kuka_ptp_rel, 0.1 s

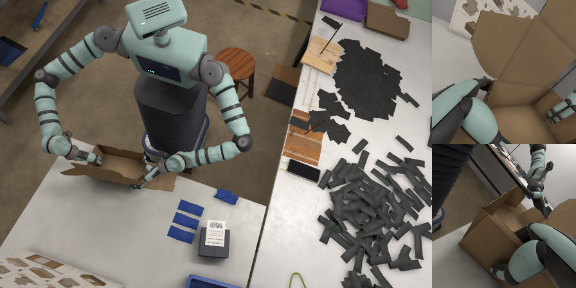R joints 67 56 -61 81 -86 74 88, 534 -166 782, -1 6 -100, -12 99 6, 14, tips 13 26 104, 19 53 104, 4 53 104. L joints 59 56 -71 105 15 -10 146, 519 30 817, -10 -95 -30, -97 3 23, 81, tips 13 31 89, 18 -111 89, 4 -111 91. Torso joints 175. Base. Camera 819 379 1992, -42 -4 -91, -30 95 10

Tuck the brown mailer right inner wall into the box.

R: PTP_REL {A1 -0.50, A2 -0.01, A3 0.56, A4 -0.40, A5 0.79, A6 0.08, A7 -1.07}
R: GRIP(0.0)
R: SET_thumb({thumb_x -0.2, thumb_y -1.1, thumb_z 1.1})
L: GRIP(80.4)
